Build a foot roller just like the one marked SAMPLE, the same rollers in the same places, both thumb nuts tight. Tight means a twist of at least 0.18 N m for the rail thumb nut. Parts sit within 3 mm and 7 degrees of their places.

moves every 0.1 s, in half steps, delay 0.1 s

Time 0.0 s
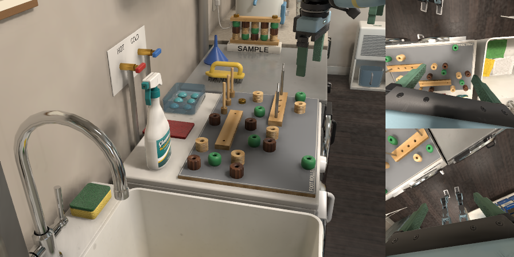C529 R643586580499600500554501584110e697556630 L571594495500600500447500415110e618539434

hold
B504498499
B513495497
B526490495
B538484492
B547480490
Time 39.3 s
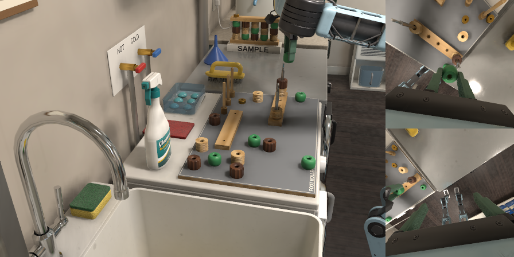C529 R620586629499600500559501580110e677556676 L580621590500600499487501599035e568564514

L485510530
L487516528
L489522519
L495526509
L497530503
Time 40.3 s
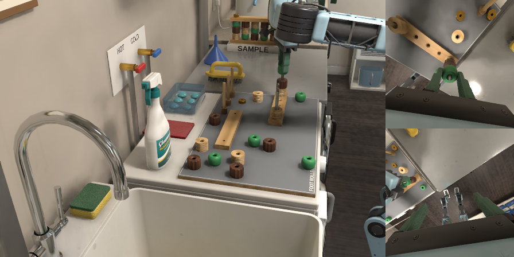C529 R620586629499600500559501580110e677556676 L577635596500600499487501599035e567572520

L500526500e499506498
L500514500e500504503
hold
hold
hold
L500500500500500500515
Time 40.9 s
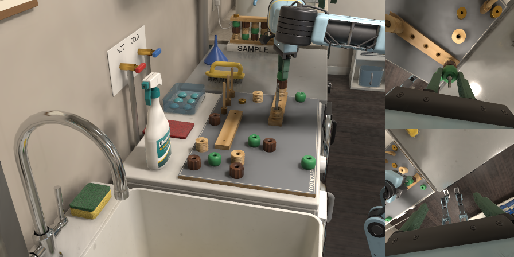C529 R620586629499600500559501580110e677556676 L577639596500600499487501599035e567573520

hold
hold
hold
L500488500
L500468500
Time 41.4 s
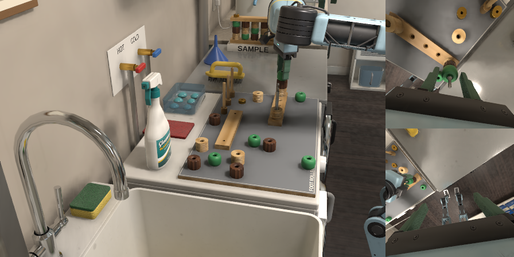C529 R620586629499600500559501580110e677556676 L577638596500600499487501599050e567573520

L498448494
L496436485502502499500
L490438462
L482454433500502500500e503478431
L475472409e505490408
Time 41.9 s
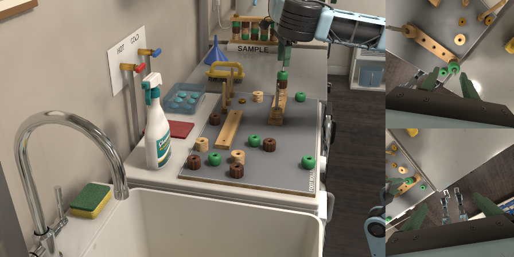C529 R620586629499600500559501580110e677556676 L575623587500600500488500599050e568567510

L472486399500502500500e509504397
L470492396500504500500e515508395
L470498396
L471500397497504500500
L471502397
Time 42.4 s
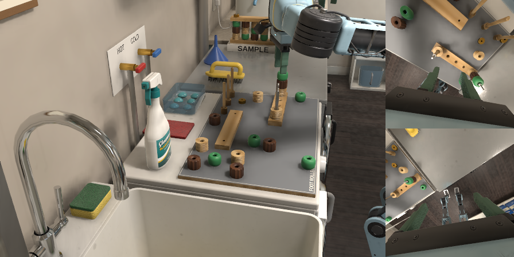C529 R620586629499600500559501580110e677556676 L567621559500600500491500600050e573570482

L473510396500502500500
L472524399500504500500
L473538403
L475550409
L476562416500502500500
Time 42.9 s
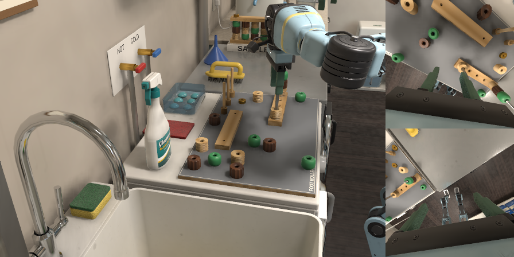C529 R620586629499600500559501580110e677556676 L559629531500600500493500600050e585579459

L477570421
L481572428498502501500
L483570434498502501500
L484558446500502500500
L488540463
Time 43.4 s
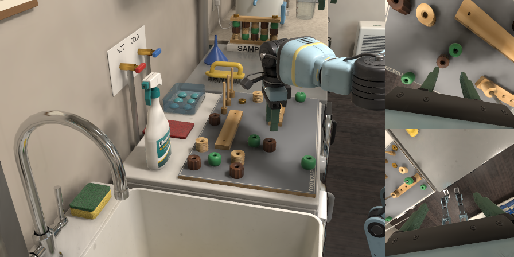C529 R620586629499600500559501580110e677556676 L554648512501600500496500600050e596585448

L494522479
L498508491
hold
hold
L500516500
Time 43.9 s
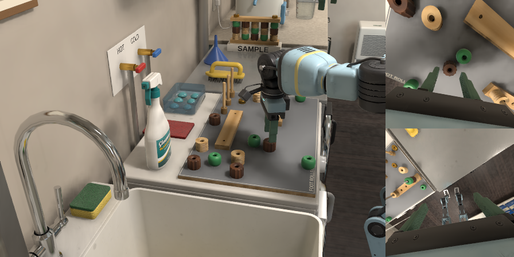C529 R620586629499600500559501580110e677556676 L553651509500600500496500600050e597585447

L500530500
L500534500
L500528500
L500518500
L500510500
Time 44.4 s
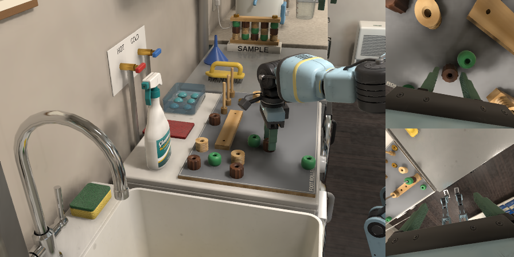C529 R620586629499600500559501580110e677556676 L553658509501600500496500600050e596586447

L500506500
hold
L500500500
L500500500498502501478
hold
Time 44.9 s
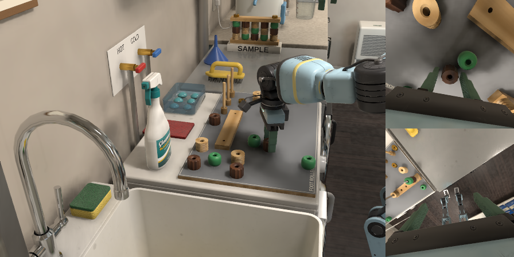C529 R620586629499600500559501580110e677556676 L553659509500600499496501600042e596586448

L500500500500500500500
hold
hold
L500500500500500500491
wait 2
L501484504500498500500
L504464512500496500500
